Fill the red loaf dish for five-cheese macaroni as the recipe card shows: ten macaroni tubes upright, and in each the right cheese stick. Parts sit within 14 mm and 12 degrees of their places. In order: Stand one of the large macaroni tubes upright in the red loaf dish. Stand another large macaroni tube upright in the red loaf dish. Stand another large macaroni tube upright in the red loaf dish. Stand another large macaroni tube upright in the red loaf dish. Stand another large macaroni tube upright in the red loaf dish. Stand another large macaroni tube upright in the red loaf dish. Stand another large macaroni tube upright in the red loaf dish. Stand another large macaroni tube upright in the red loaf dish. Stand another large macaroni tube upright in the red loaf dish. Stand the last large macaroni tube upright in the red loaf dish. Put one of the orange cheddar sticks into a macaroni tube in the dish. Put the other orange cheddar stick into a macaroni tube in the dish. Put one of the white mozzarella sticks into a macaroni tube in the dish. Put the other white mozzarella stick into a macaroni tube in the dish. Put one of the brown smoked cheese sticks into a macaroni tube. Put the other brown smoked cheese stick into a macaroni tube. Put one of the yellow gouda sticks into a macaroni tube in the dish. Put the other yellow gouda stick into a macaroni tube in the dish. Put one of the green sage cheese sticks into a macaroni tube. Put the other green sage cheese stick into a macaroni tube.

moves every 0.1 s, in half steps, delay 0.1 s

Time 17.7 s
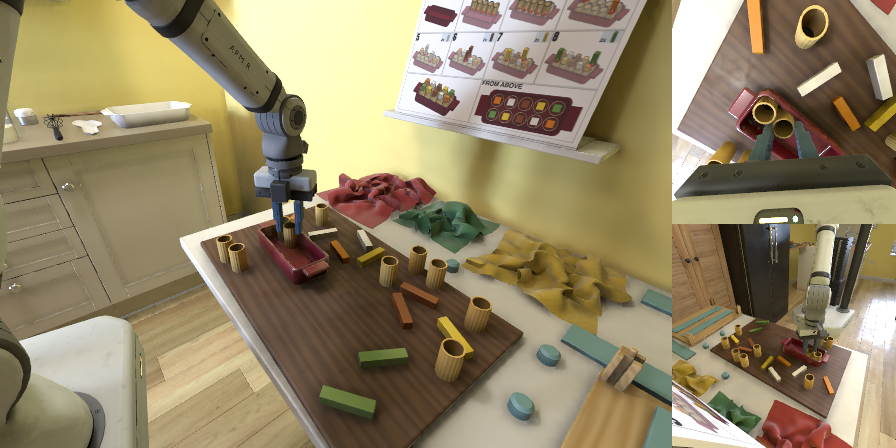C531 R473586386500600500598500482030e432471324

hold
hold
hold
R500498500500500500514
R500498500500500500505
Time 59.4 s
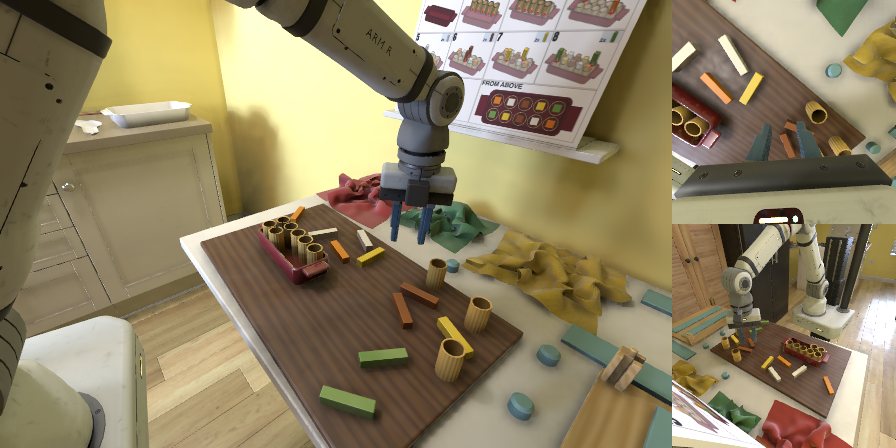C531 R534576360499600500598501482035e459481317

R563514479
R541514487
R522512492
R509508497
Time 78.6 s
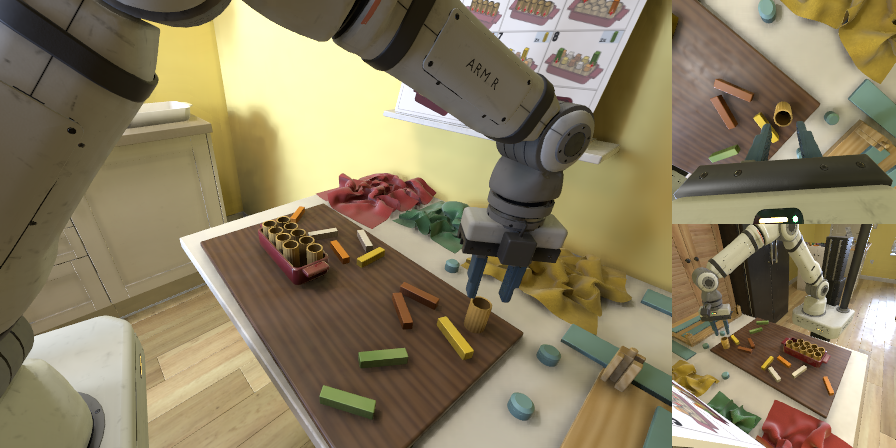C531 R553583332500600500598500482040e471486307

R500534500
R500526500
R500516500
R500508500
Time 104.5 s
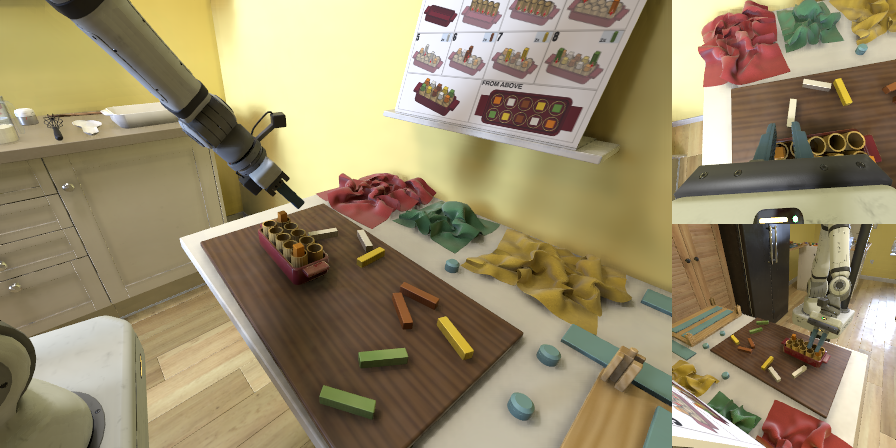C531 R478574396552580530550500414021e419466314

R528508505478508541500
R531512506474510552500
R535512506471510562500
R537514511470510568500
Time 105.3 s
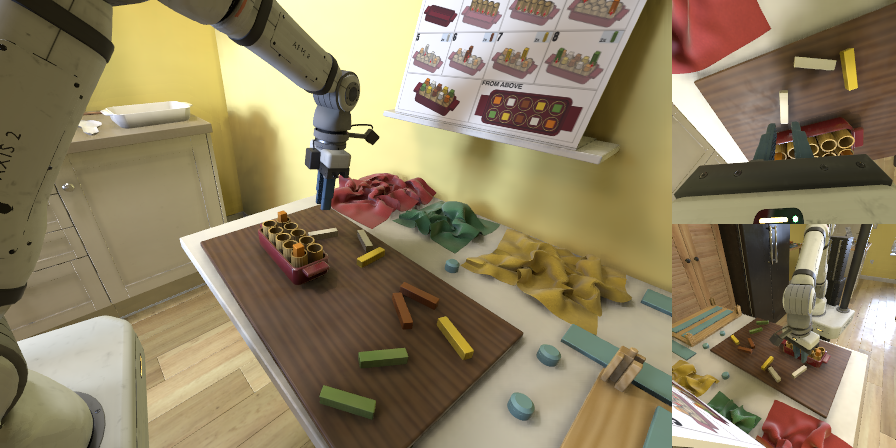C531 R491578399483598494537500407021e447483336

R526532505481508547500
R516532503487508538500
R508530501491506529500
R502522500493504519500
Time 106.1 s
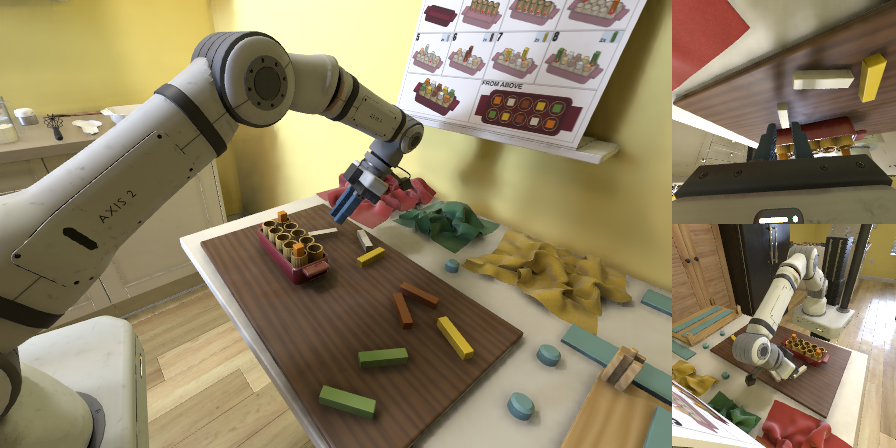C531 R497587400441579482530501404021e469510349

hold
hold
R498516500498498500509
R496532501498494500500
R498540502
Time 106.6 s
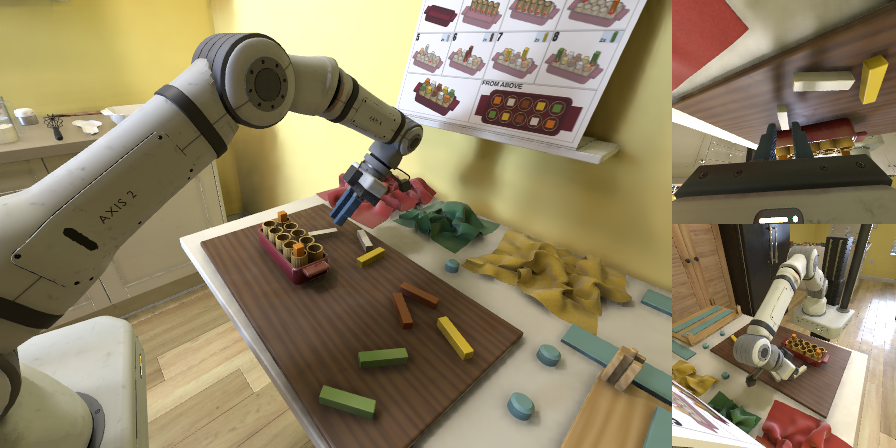C531 R497589400442579481530500405021e469510349

R500532502
R500524498
R498516500
hold
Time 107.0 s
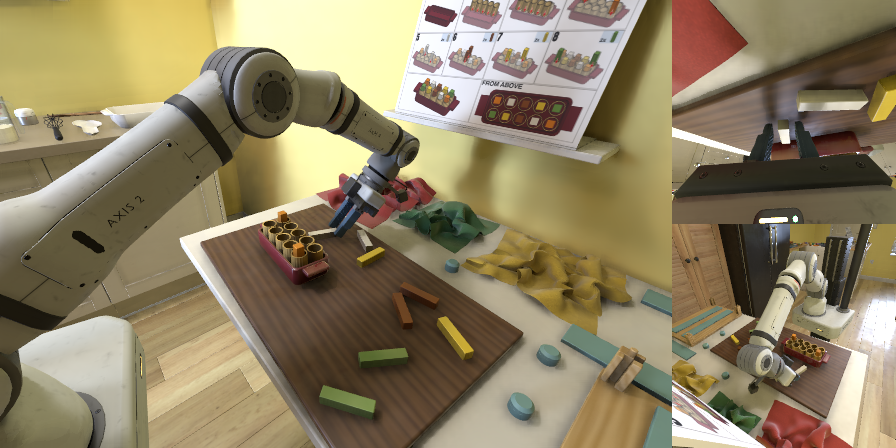C531 R497596400442579480532499405030e470513351

R500502500
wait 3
R500498500500500500482
hold
hold
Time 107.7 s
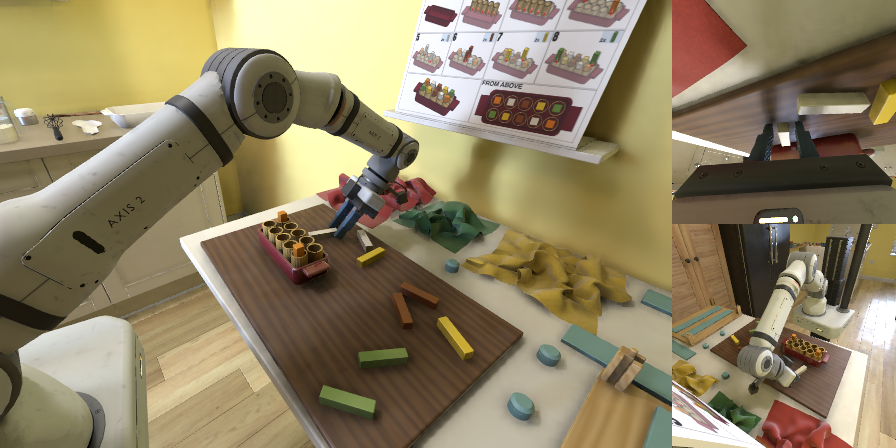C531 R497596400442579480532500405030e470514351

hold
hold
hold
hold
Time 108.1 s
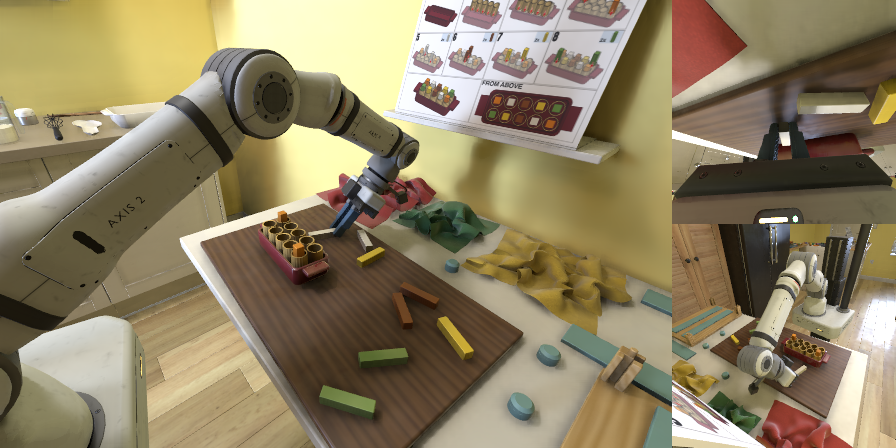C531 R497596400442579480532500405015e470514351

R500500500500500500496
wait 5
R498480500500500498500
R500456500503498492500
R498430498511494472500
R497416495519490451500
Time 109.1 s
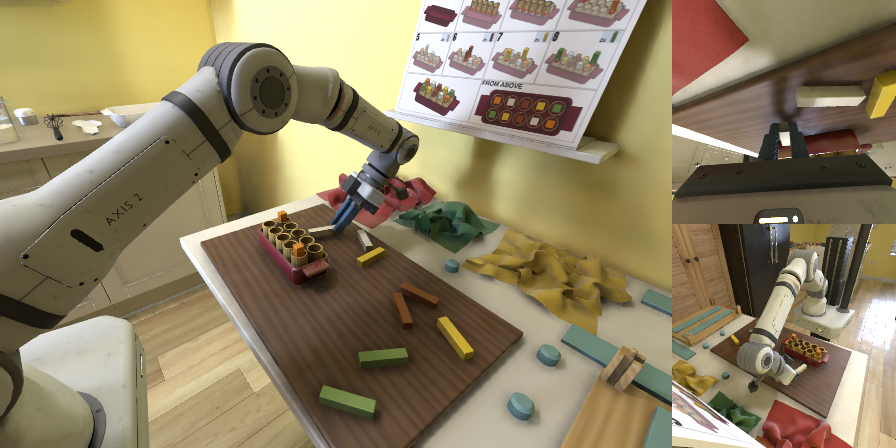C531 R497592400443580480532500405014e469511350

R492414490524488435500
R486422487527488432500
R480434486530488432500
R473440483532488433500
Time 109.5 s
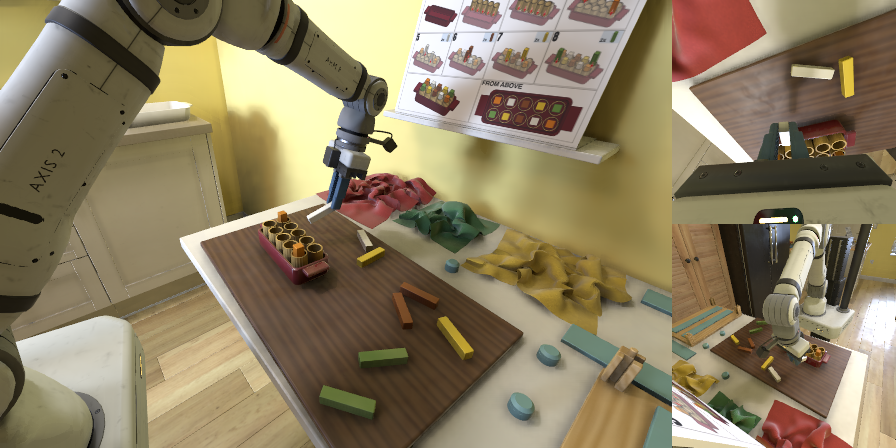C531 R496577399481598491539500408014e450485338

R467448480532488433500
R461456477532488435500
R459466478531490443500
R459472478529490450500
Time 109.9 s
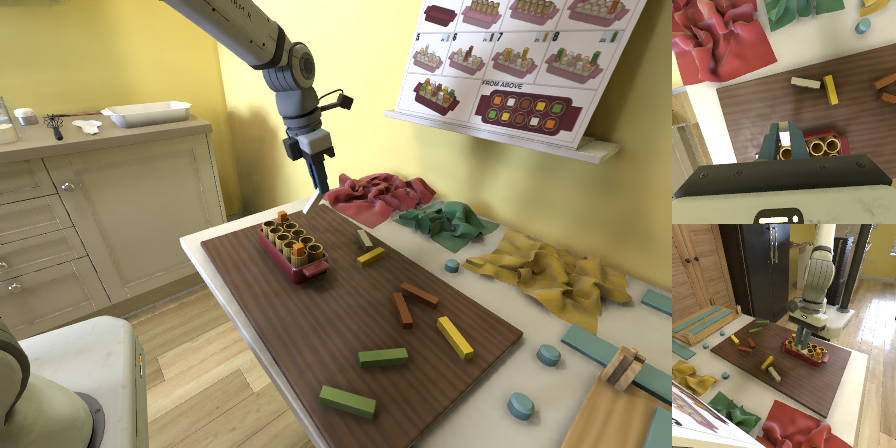C531 R488565394532593517548500412014e423466312

R461480481526492458500
R463486481521492463500
R466492484518494469500
R470498484517494475500
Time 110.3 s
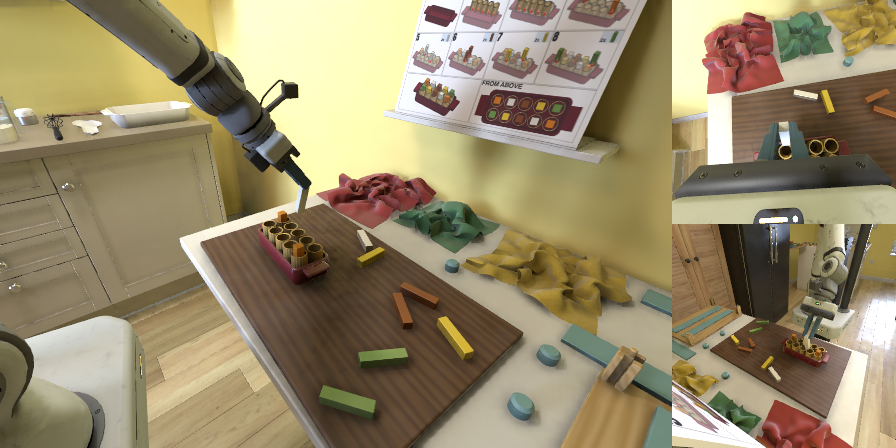C531 R481561391553578533553500415014e415463302

R472502487516496479500
R478506488511496482500
R483508495508498487500
R492508499507498493500
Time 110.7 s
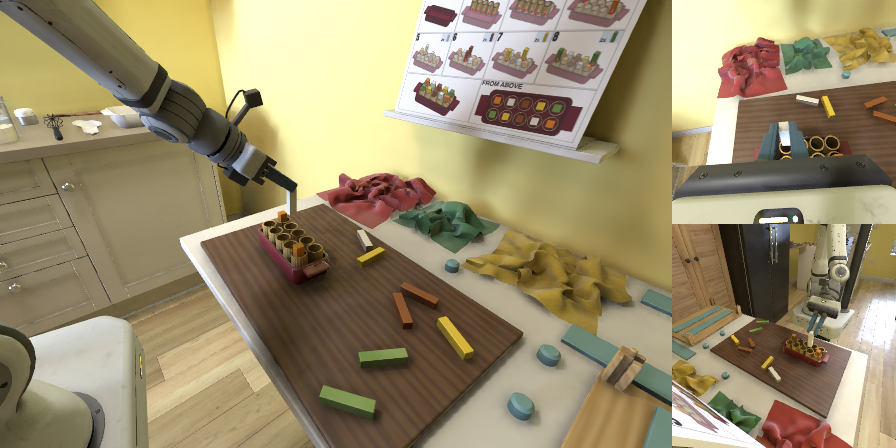C531 R475562388563565542556500417014e412462298

R496506499505498497500
R500504500
R500502500500500498500
hold
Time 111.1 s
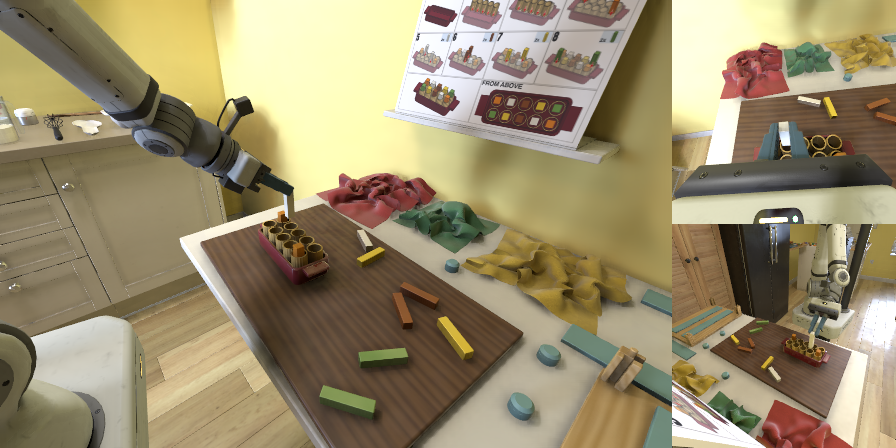C531 R474563388564562545557501418014e412462298

hold
hold
R502510500
R502520498498502500500
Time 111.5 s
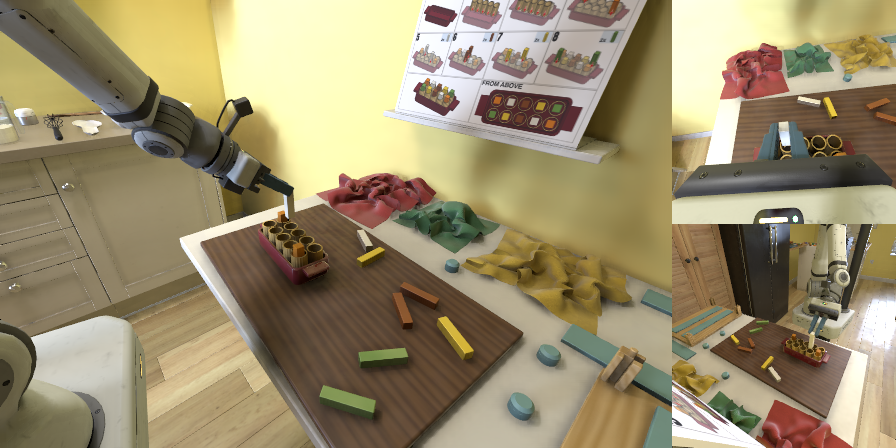C531 R474563388565561545557500418014e412462298

R500526498
R498524500
R500526500
R502532500
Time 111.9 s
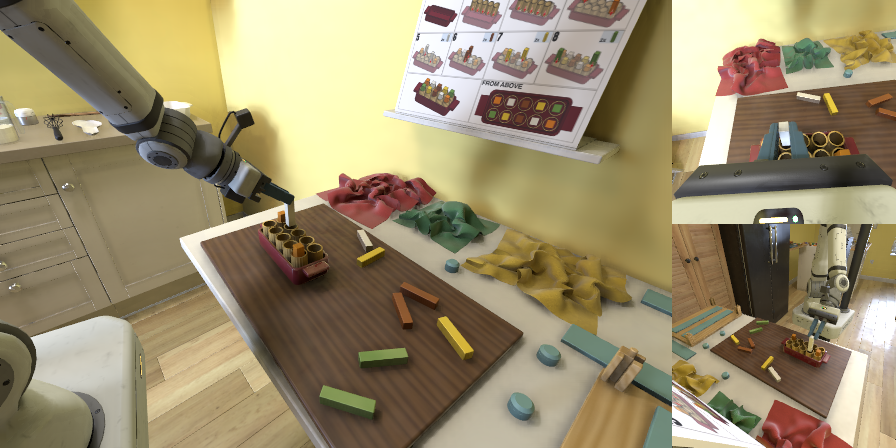C531 R474568387565561544556500417014e413463302

R500538500
R500542500
R500538500
R500532500
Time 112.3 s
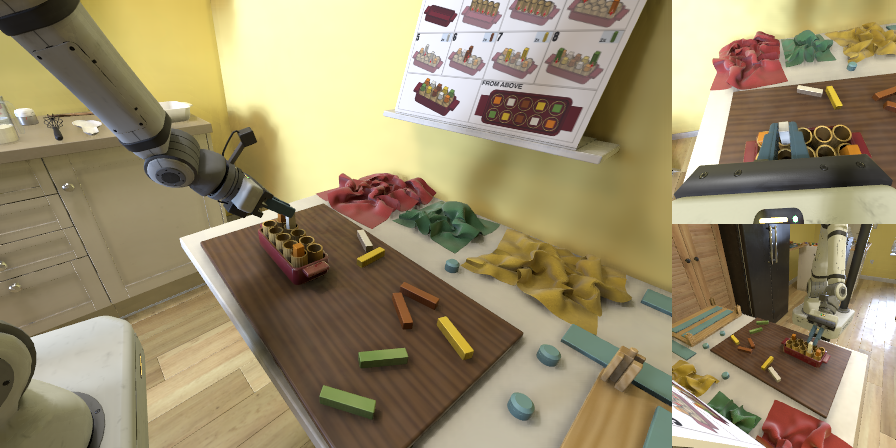C531 R474576387565562544556500417014e416464309

R500524498
R500516500
R500510500
hold
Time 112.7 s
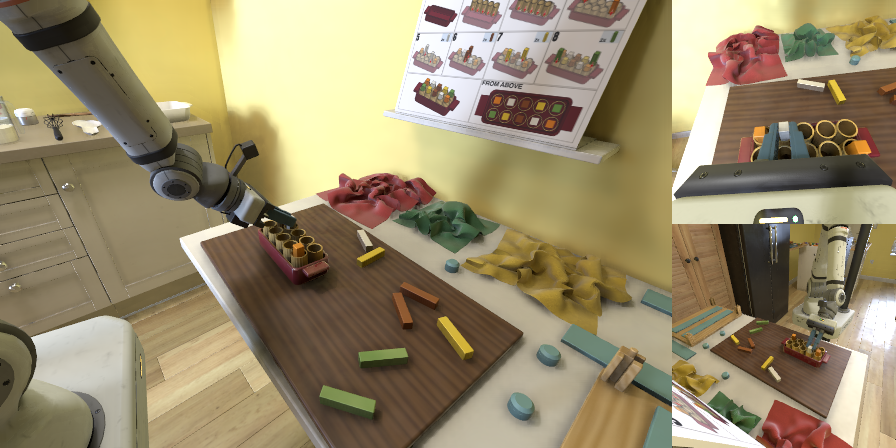C531 R474581387565562544556500417014e418466315

hold
R500500500
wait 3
R500500500500500500514
R500500500500500500507
hold
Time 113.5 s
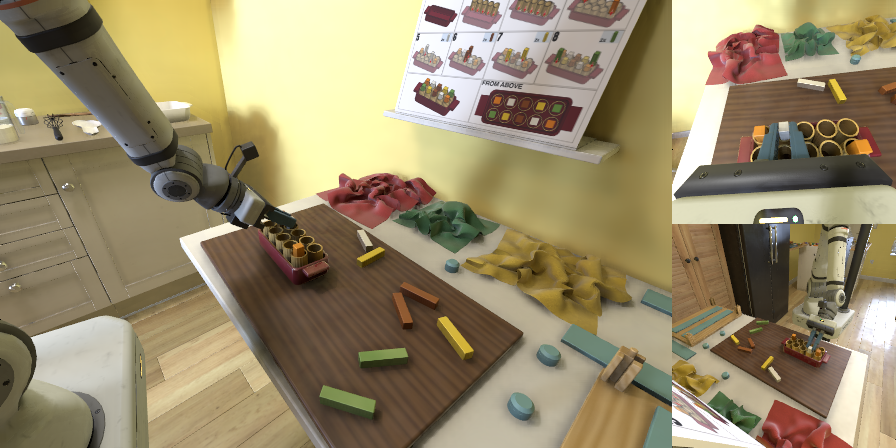C531 R474581387565562544556500417018e418466315

hold
hold
hold
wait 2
R500482498
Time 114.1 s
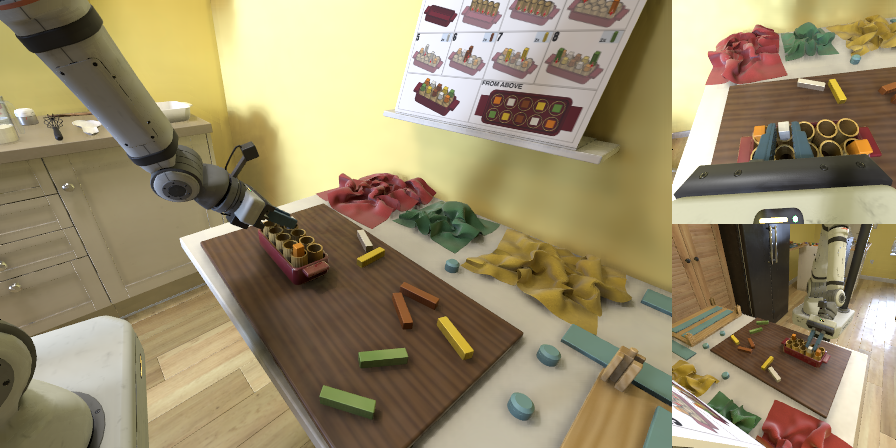C531 R474581387565562544556500417021e418466315

R503466496497504504500
R518464493492516511500
R532474492488528520500
R540486491487534528500
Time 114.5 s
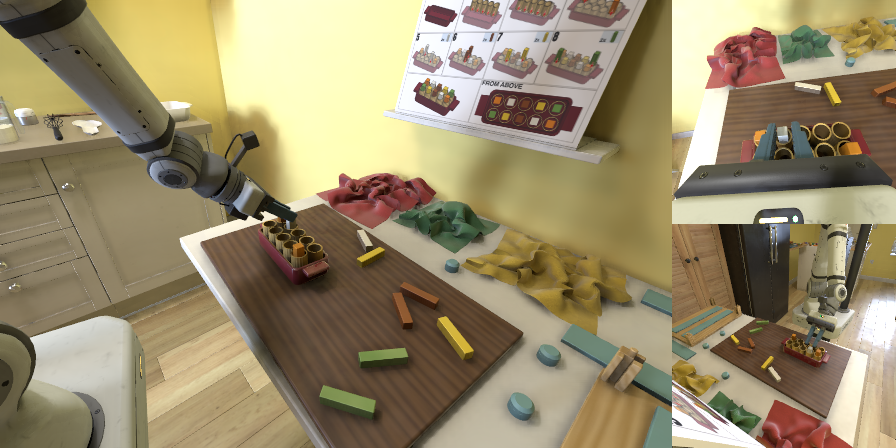C531 R475576387565564540553499415021e417464310

R539492489488538532500
R539498487488542534500
R541502489489548541500
R541504489492552545500
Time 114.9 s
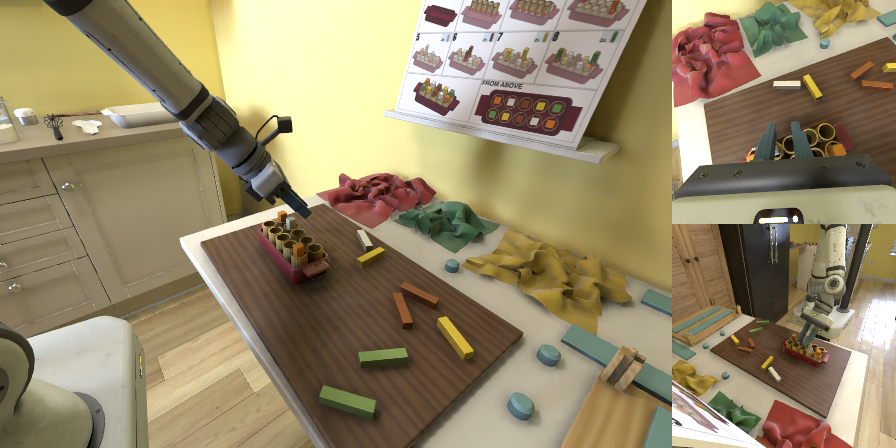C531 R485574384556582514525500403021e421466313

R540506491497554550500
R538508493501556551500
R538508495507558552500
R537508497511558551500
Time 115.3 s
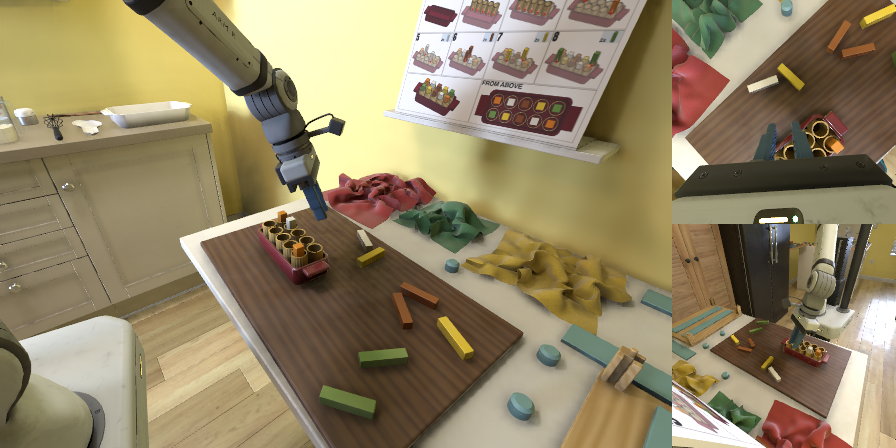C531 R492575383531595498491500400021e429469319

R539508499516558548500
R538508503520558544500
R540510505527558543500
R541512507531558540500
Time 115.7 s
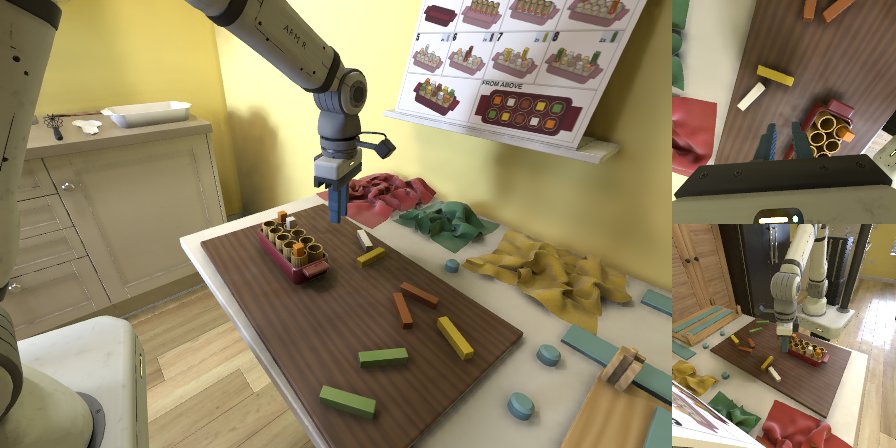C531 R500577382497600502451500413021e443474323

R545516508534558537500
R547520508535554533500
R545524508536550527500
R539528507533544520500
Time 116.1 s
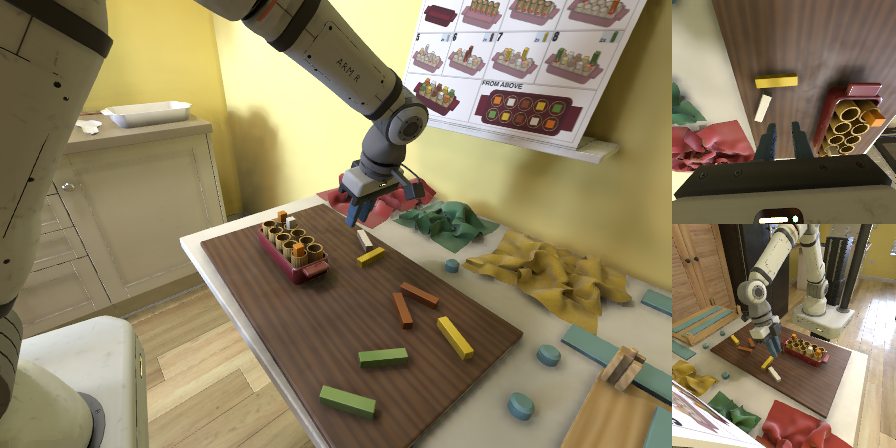C531 R509580384477593530421500439021e455479321

R527530507528536515500
R517528505523528510500
R509522504515520505500
R504514501508512501500
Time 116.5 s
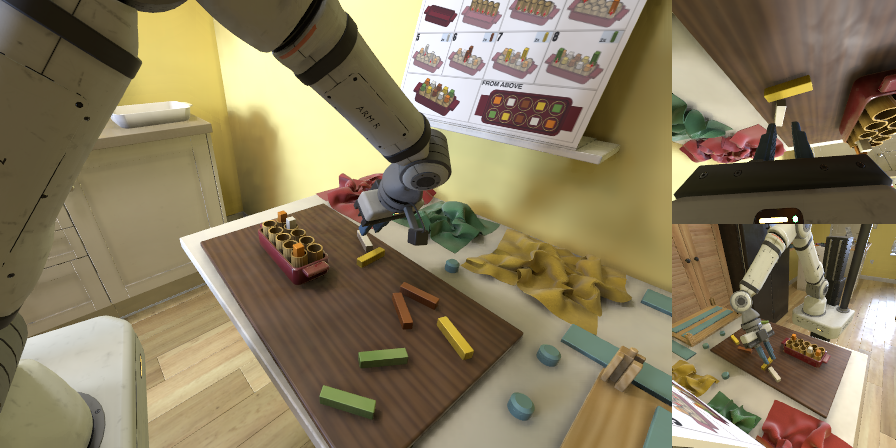C531 R515586385477581554408499462021e462483318

R502504500504504501500
R500502500
hold
hold
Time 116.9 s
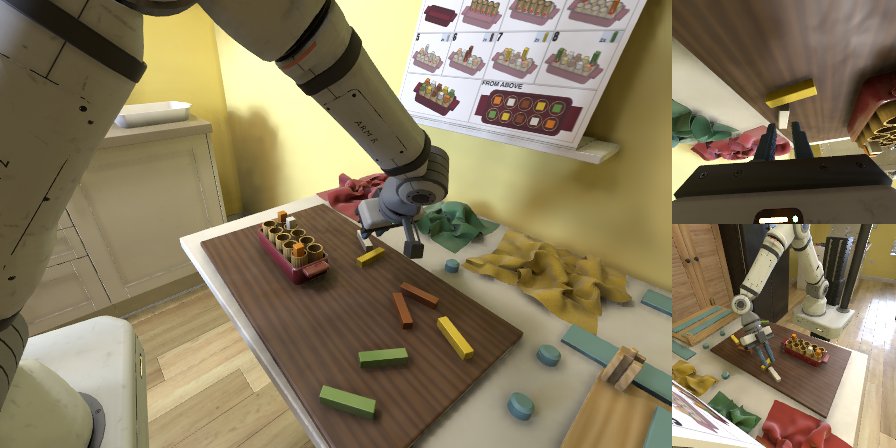C531 R516588386479579558406500467021e463483317

hold
R498514500500498500509
R496530501500496500500
R496538501
R498532500
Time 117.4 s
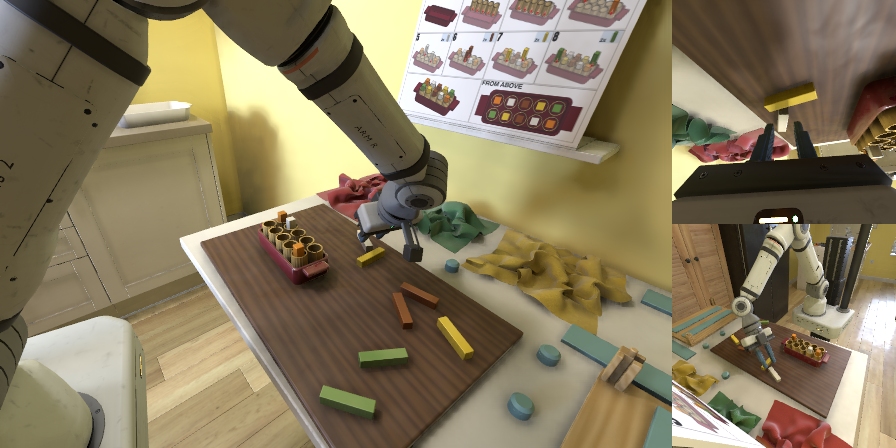C531 R515590386479579558406500465030e464484318

R500522498
R500516498
R500508500
hold
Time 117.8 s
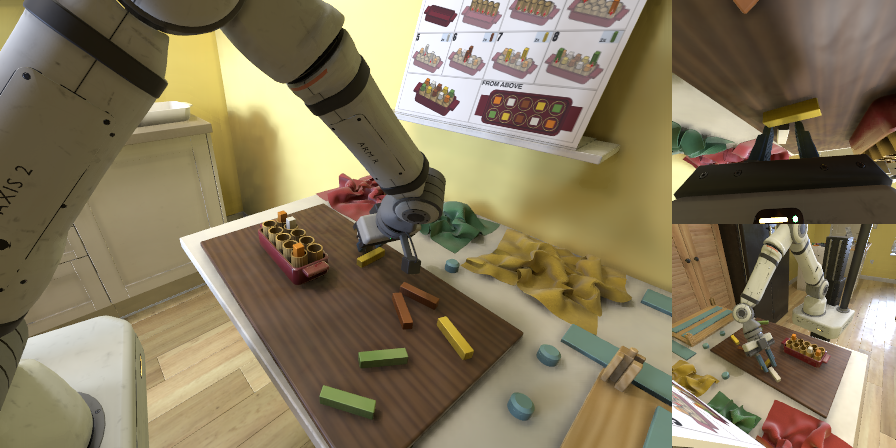C531 R515596386478579558406500465030e467487319

hold
hold
R500502500500500500482
hold
hold
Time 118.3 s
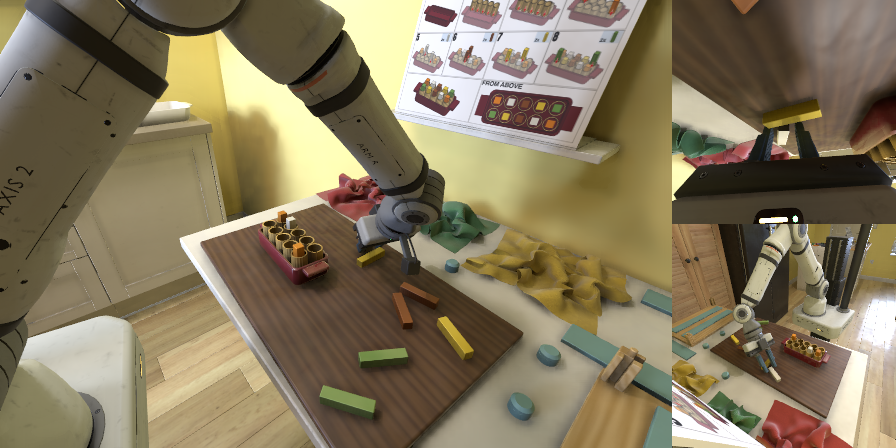C531 R515596386478579558406500465022e467487320

hold
hold
hold
R500498500500500500496
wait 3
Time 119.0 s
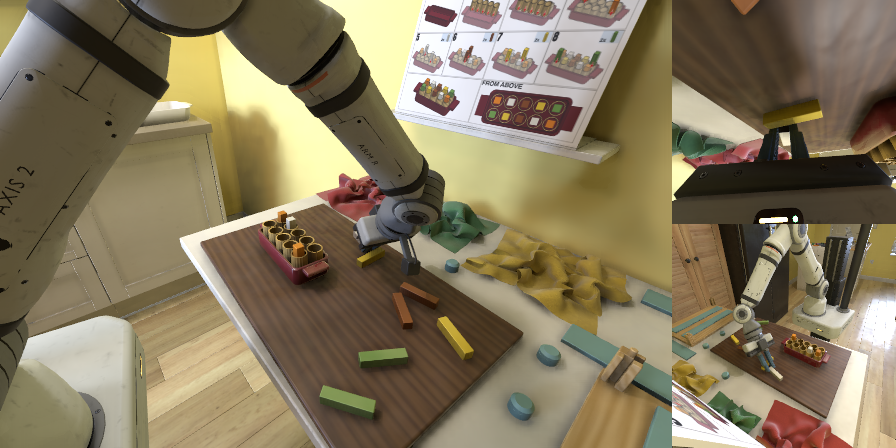C531 R515596386478579558406500465014e467487320

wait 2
R500480498498500500500
R498458498494498497500
R491430492475494489500
R482414487455492482500
R471410483439490475500
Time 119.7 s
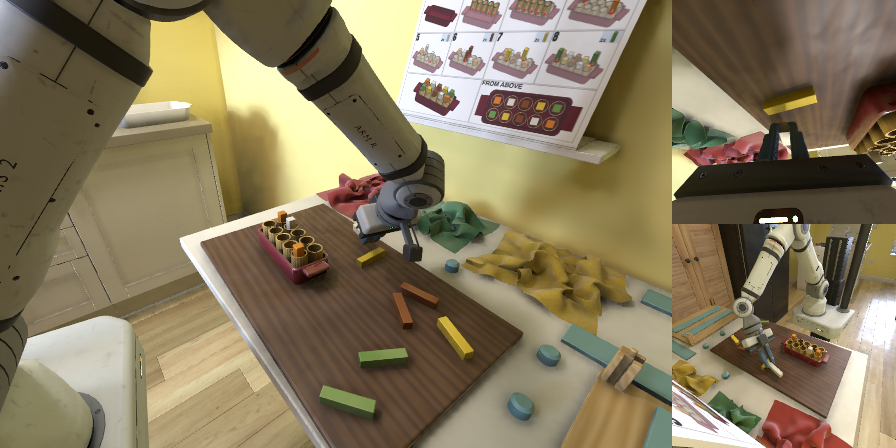C531 R515589385479583552407500463014e462483318

R460420476434490472500
R452434473432490470500
R446442472433490468500
R440450471433490468500
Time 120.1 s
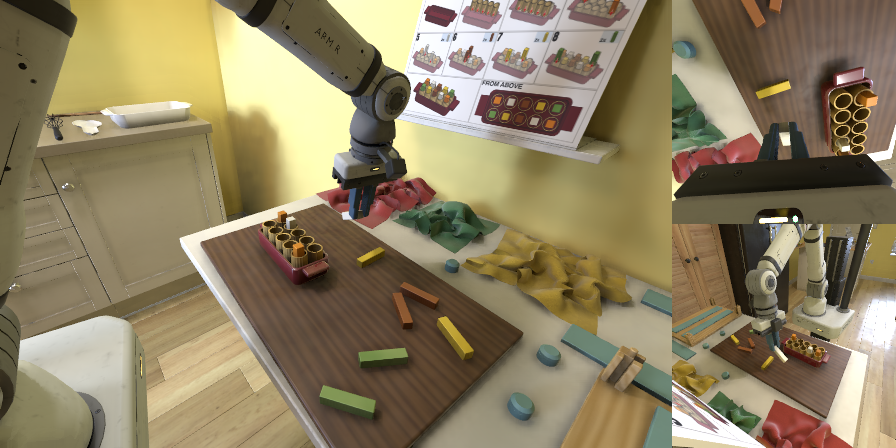C531 R507573381495599511410500457014e446474320

R436458472433490466500
R432466473435490466500
R428472473437490464500
R427478475443490467500
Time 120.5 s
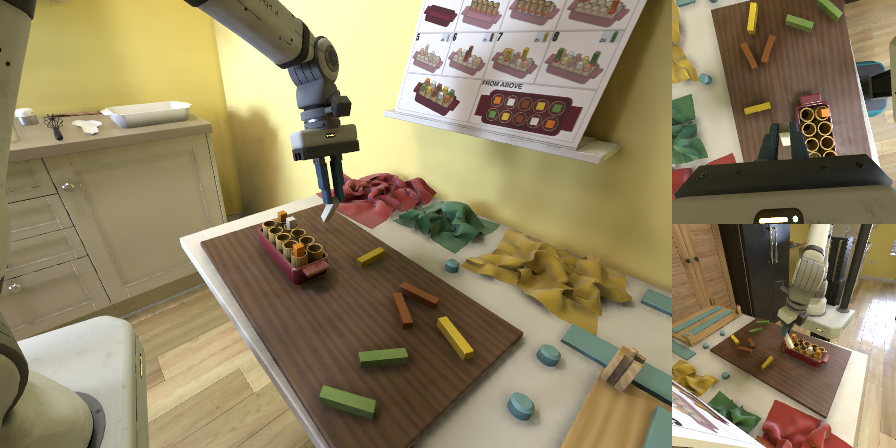C531 R495563375519593468413500450014e434472324

R431486477451492469500
R438496483462494475500
R448506487471496481500
R465510490480496488500
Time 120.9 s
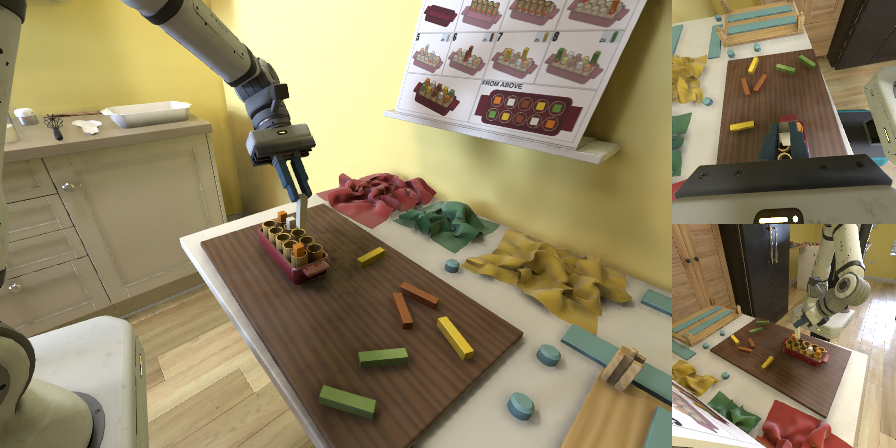C531 R481560371540571441417501445014e426473331

R481512494487498494500
hold
hold
R500500500500500500500
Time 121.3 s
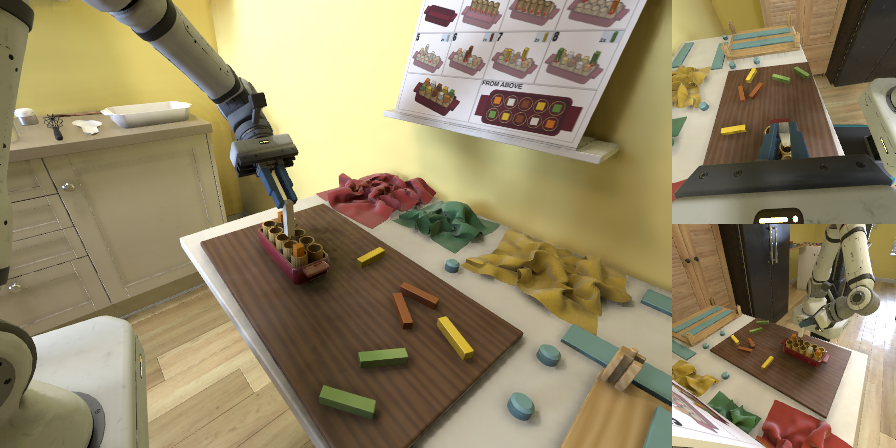C531 R476562370545562435418500443014e424474334

hold
hold
R500512500
R500524502500500498500
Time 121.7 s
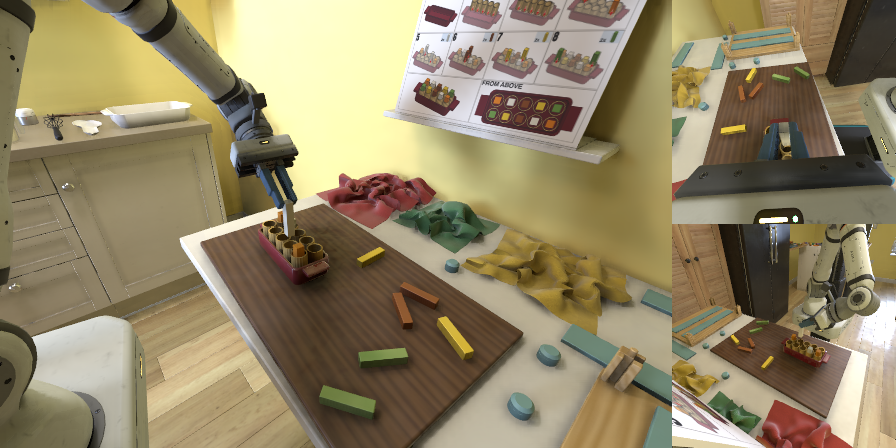C531 R476562370545562435418500443014e424474334

R500530502
R498528502
R498528500
R500532500
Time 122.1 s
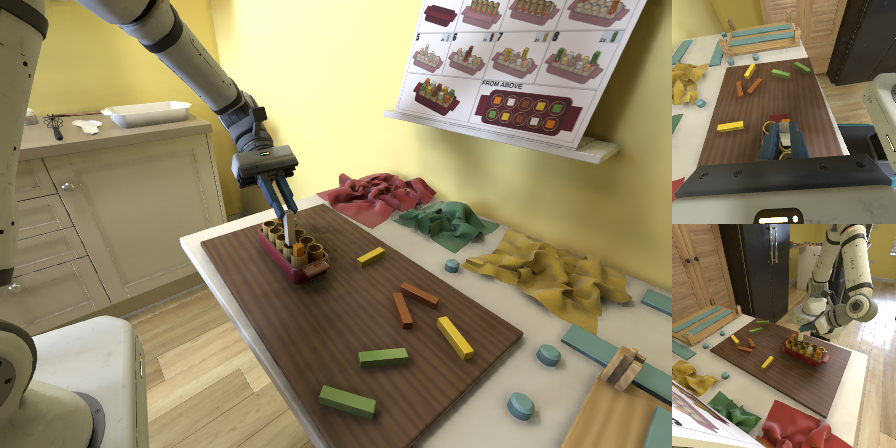C531 R476568370545561435418501443014e425476337

R500538500
R500540500
R500538500
R500534500
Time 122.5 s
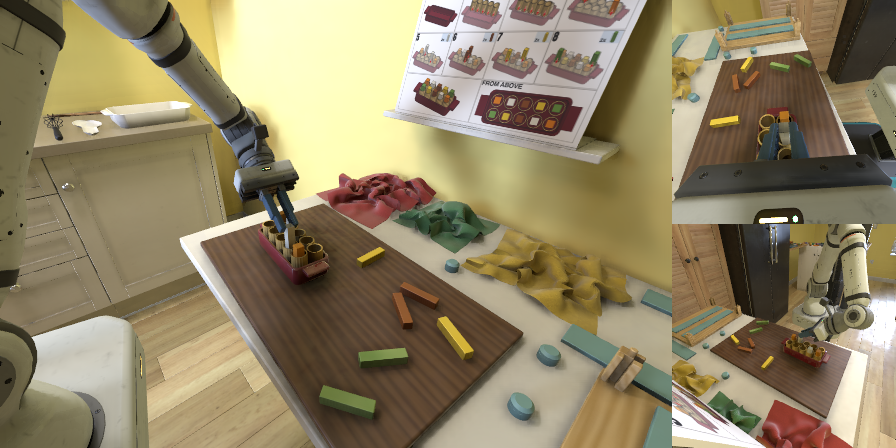C531 R476577370545561435418501443014e427479342

R500524498
R500516498
R500508500
R500504500
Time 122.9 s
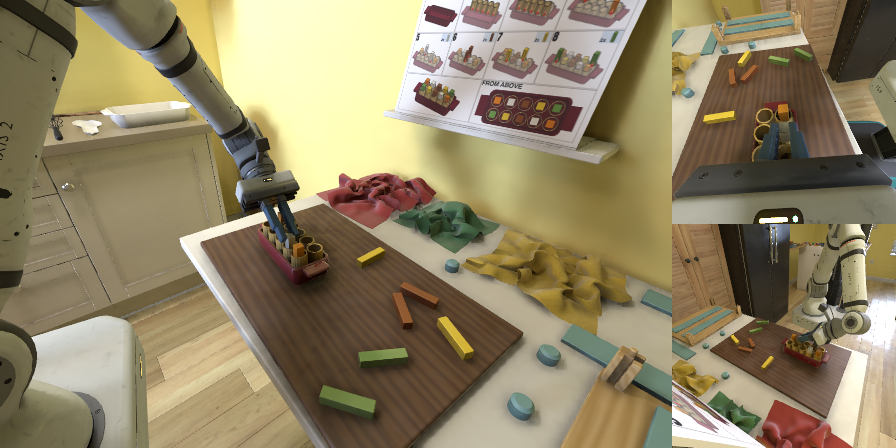C531 R476581370545561435418501443014e427480344

hold
R500500500
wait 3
R500500500500500500514
R500500500500500500507
hold
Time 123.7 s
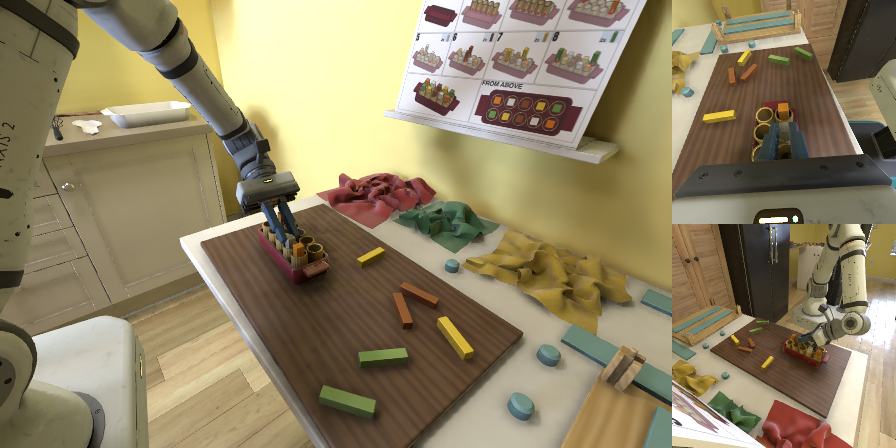C531 R476581370545561435418501443016e427481344

hold
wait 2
R500482500
R503466496502502500500
R517458483513504508500
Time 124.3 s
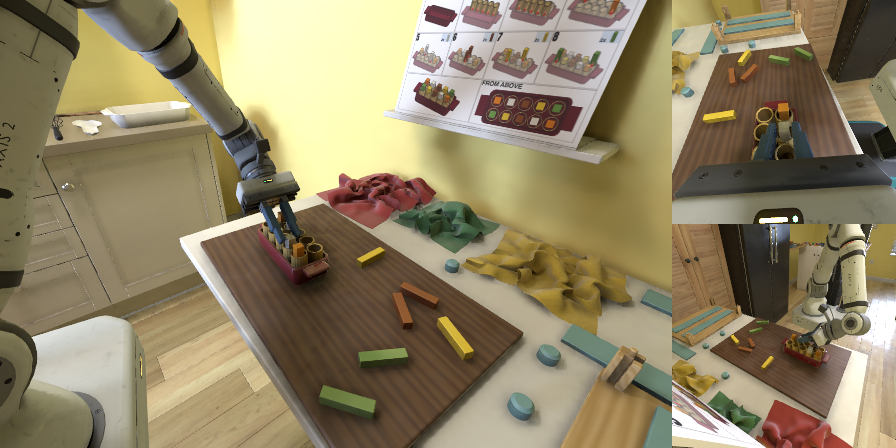C531 R476580370545561435418501443021e427480343

R537464466527508517500
R558474447544514526500
R572486438555518532500
R574496438561518533500
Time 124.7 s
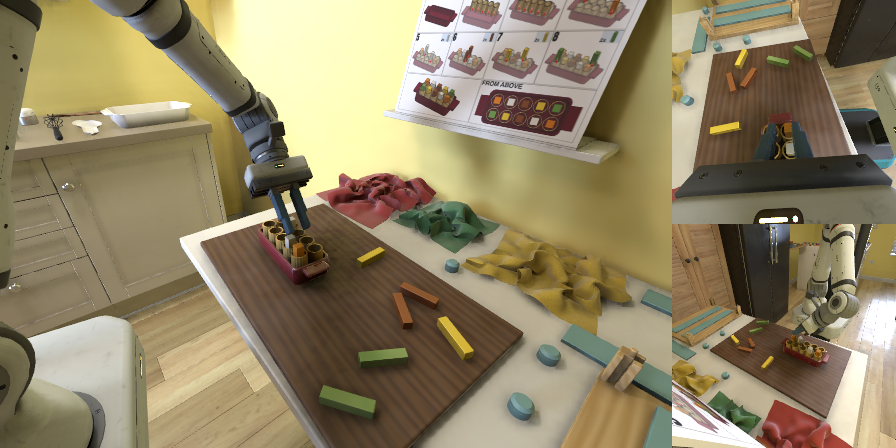C531 R485573362531580448414501450021e430471324

R571500444563518532500
R566504449564520530500
R567506453566520528500
R567510453567518524500
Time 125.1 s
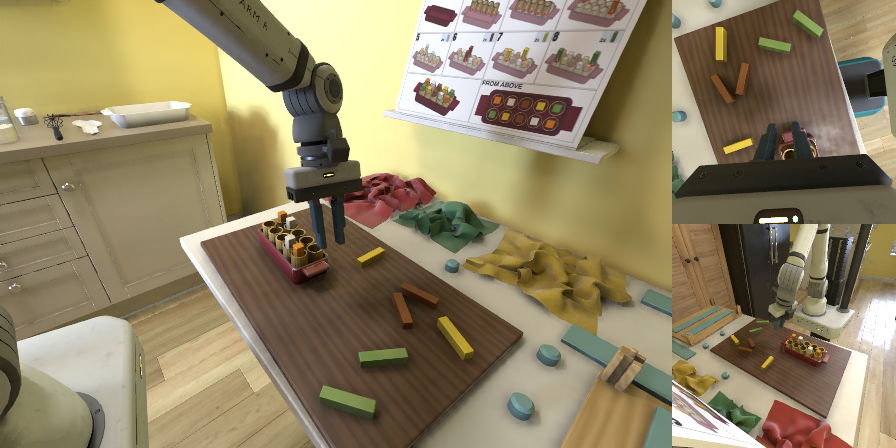C531 R499573351506599486407500463021e434467307

R567512453567518522500
R569516454567518520500
R573520454566518518500
R571526454563516513500
